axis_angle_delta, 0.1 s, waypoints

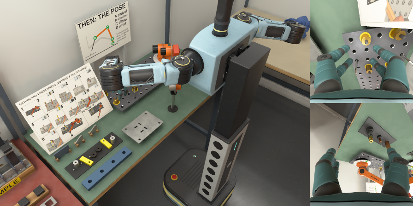R 251 -419 1041, 41 29 -87, -58 81 0, 112, tips 19 -66 131, 19 66 131, -19 66 131, -19 -66 131. L 458 263 970, 3 -8 -100, 99 -15 4, 52, tips 19 34 131, 19 -34 131, -19 -29 131, -19 29 131. Base. Camera -443 941 1987, 48 -52 -70, -74 -68 -1

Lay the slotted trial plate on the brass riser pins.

right position: 0.0 0.1 0.1; rotation: -0.98 -0.15 -0.12 0.1; thumb: 0.0 0.0 0.0; index: 0.0 0.0 0.0; middle: 0.0 0.0 0.0; ring: 0.0 0.0 0.0
left position: -1.8 2.0 0.3; rotation: -0.77 0.13 0.63 32.9; gripper: 5.1; thumb: 0.0 0.0 0.0; index: 0.0 0.0 0.0; middle: 0.0 -0.3 0.0; ring: 0.0 0.3 0.1
base: 0.0 0.0 0.0
